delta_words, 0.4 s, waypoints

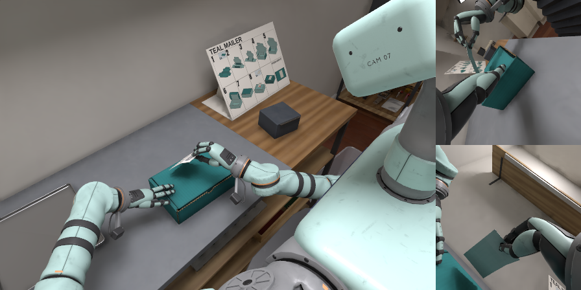R -61 553 549, -77 47 43, -41 -88 22, 0, tips 14 35 104, 17 43 105, 5 41 105. L -198 678 453, 0 98 19, -75 12 -65, 25, tips 47 -87 62, 22 -121 81, 3 -129 85. Base. Camera 1575, 0 68 73, 100 0 0

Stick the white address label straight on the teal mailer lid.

R down 3 away 1 tipaway 2 cw 4t503524488i499485493m499490494 L down 2 tipnear 1 close 3t500500500i500501500m500504504 B500500500
